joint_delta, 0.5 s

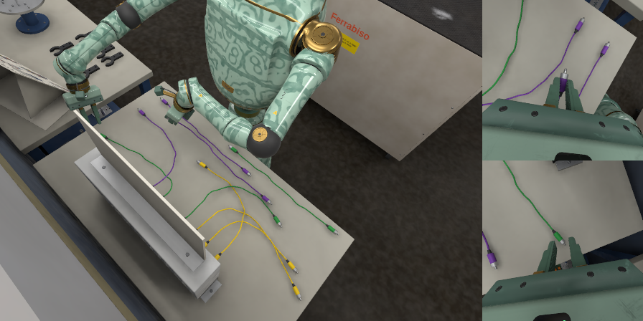R joints 49 37 -44 71 97 -86 -42, 566 -263 77, 20 39 -90, 98 -15 15, 25. L joints 74 16 -99 109 77 -72 46, 359 -66 103, 13 -40 -91, -95 -31 0, 12. Torso joints 424. Base. Camera 721 507 982, -41 -28 -87, -68 73 9

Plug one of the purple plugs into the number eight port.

R500500500501500500501500 L514519524454462411816488 B500500500
